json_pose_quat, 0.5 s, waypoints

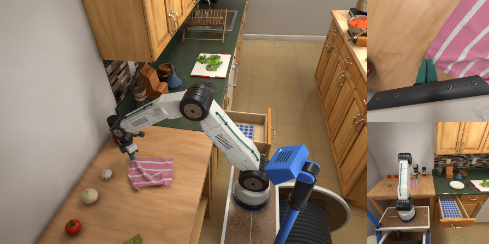R 867 -63 941, 1 0 -100, -83 56 -1, 2. Camera 305 666 1924, 24 -71 -66, -96 -26 -8
{"arm": {"position": [0.867, -0.063, 0.941], "rotation": [0.002, -0.469, 0.883, -0.003], "gripper": 0.002}}

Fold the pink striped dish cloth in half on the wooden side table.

{"arm": {"position": [0.868, -0.063, 0.935], "gripper": 0.028}}
